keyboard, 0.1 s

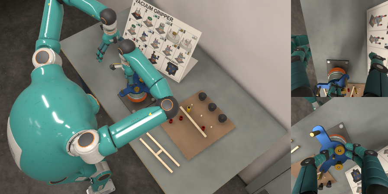R -81 1135 768, 0 100 0, -19 0 98, 28, tips 0 -23 145, 12 22 147, -12 22 147. L -168 1120 931, -1 100 0, 82 1 57, 126, tips 0 84 140, 12 -83 141, -12 -83 141. Base. Camera 1284, 0 86 51, 100 0 0

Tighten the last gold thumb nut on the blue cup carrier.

R> x9
